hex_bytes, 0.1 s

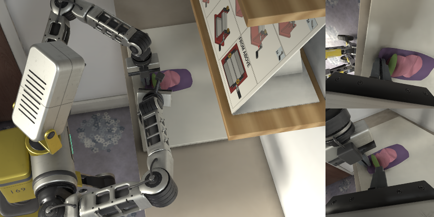R -57 1367 1007, 7 60 79, 100 0 -9, 0. L -102 1406 1072, 4 100 1, 99 -4 16, 4. Base. Camera 2274, -2 83 56, 100 3 0

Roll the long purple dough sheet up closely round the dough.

800800800800800800FEF8018037E4800800800F17800800800
